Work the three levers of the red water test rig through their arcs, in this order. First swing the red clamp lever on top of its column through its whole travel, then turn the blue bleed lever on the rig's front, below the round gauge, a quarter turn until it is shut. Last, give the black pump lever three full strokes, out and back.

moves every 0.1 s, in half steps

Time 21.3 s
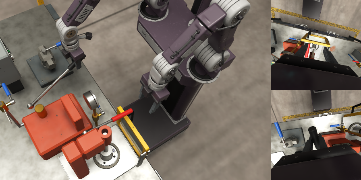C562 R450786428499600499562500422024e489677455 L528756367488599493555500416064e577651401

R519594518481500532500
R514596515481500530500
R507598511482500527500
R502600508482500527500
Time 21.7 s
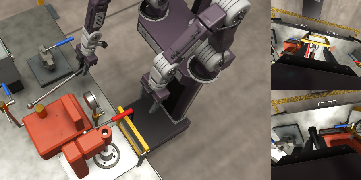C562 R454806430474595483562503422024e488680454 L528756367488599492555500416064e577651401

R497600503482500527500
R492596500482500525500
R489578499486500520500
R492550500492500510500
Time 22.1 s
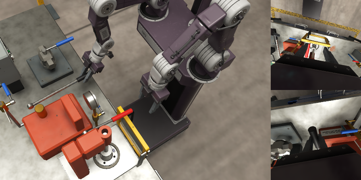C562 R453823429456585471561504421024e480700448 L527756367488599492555500416064e578651401

R497514503501500498500
R500480506507500488500
R502446508515500478500
R501422506520500472500
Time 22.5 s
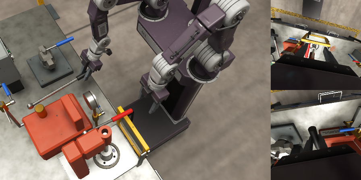C562 R454815430467592478562503422024e482693449 L527756367488599493555500416064e577651401

R497410503519500470500
R492408500519500470500
R484410496519500470500
R480410493517500471500
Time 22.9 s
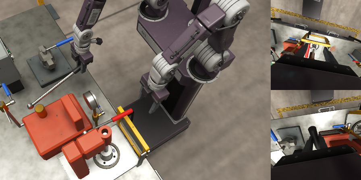C562 R452794429492599494562501422024e490677455 L527756367488599493555500416064e577651401

R474412488518500473500
R472418486518500473500
R474438488514500480500
R482464494508500490500
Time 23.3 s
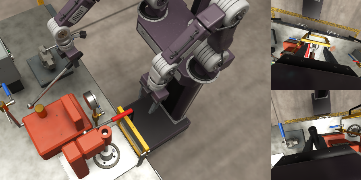C562 R448778426511599507562498422024e487681454 L527756367488599492555500416064e578651401

R494496501499500502500
R506526509491500513500
R514560515485500522500
R519582520481500530500
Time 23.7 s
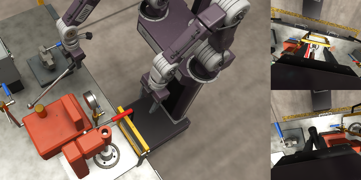C562 R450786428499600499562500422024e489677455 L528756367488599492555500416064e577651401

R519592518481500532500
R514596515481500530500
R509598510482500527500
R502600508482500527500
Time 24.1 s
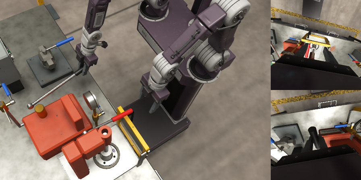C562 R454806430474595483562503422024e488679454 L528756367488599492555500416064e577651401

R497602503482500527500
R492598500482500525500
R489576499486500520500
R490550500492500510500
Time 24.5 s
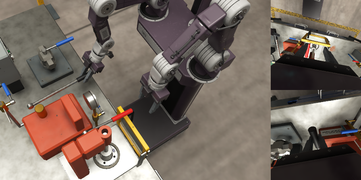C562 R453823430456585471561504421024e480700448 L527756367488599492555500416064e578651401

R495514503501500498500
R500480506509500487500
R501446506515500478500
R501422506520500472500
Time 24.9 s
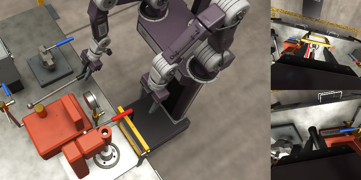C562 R454815430467592478562503422024e482693449 L527756367488599493555500416064e577651401

R497410503521500470500
R492408500519500470500
R484408496517500471500
R480410493519500470500
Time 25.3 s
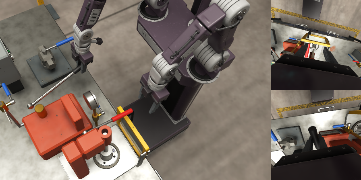C562 R452794429491599494562500422024e490677455 L527756367488599493555500416064e577651401

R474412488517500471500
R472418486518500473500
R474436488514500480500
R480460493508500490500
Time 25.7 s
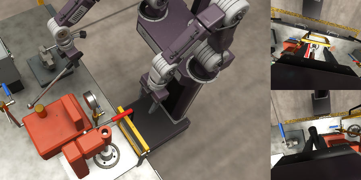C562 R448778426512599507562498422024e487681454 L527756367488599492555500416064e578651401

R489482497501500498500
hold
R497500503499500502500
hold
R497500503500500502540
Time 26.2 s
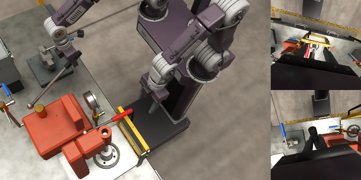C562 R447777426512599508562498422024e486682453 L527756367488599493555500416064e578651401

hold
hold
hold
hold
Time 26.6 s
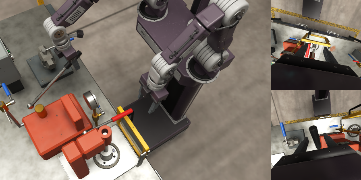C562 R446777426512599508562499422064e486682453 L526756367489599492555500416064e577651401

hold
R504494501
R502478501
R500458500
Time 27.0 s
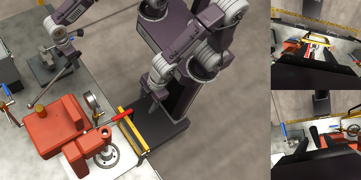C562 R446775426512599508562499422064e487681453 L527756367488599492555500416064e578651401

R503434503
R510418508
R520412514
R527416518
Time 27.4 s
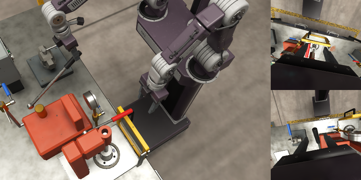C562 R449757428511599507562499422064e492674456 L527756367489599493555500416064e578651401

R529432517500500498500
R525452517
R515476511
hold
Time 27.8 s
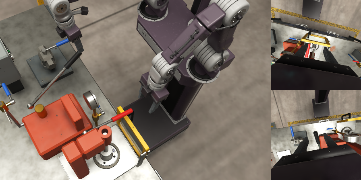C562 R453748430512599507562498422064e497668460 L527756367489599492555500416064e577651401

hold
hold
R502498501
hold
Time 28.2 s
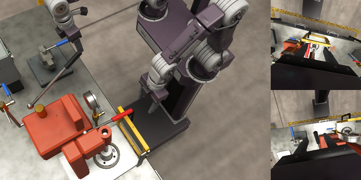C562 R452749430512599507562498422064e496668460 L527756367489599493555500416064e577651401

hold
hold
hold
hold
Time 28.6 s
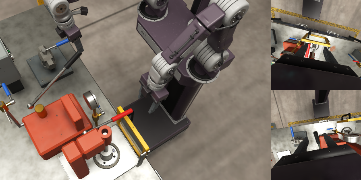C562 R453749430512599507562498422064e496668460 L527756367489599492555500416064e577651401

hold
hold
hold
hold
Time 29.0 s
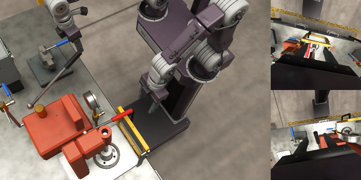C562 R452749430512599507562498422064e496668460 L527756367489599492555500416064e577651401

done
